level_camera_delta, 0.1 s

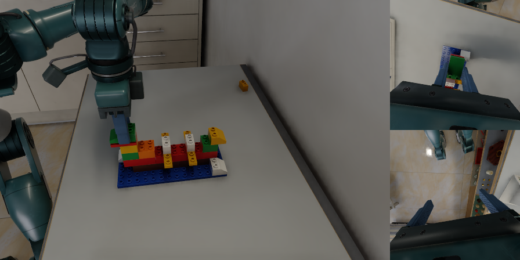R -498 178 107, 0 100 0, 91 0 41, 110. L -127 345 389, 0 100 0, -15 0 99, 31. Base. Camera 463, 1 66 75, 100 -2 0

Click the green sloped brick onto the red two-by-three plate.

R500500500 L500503501500500500491 B500500500
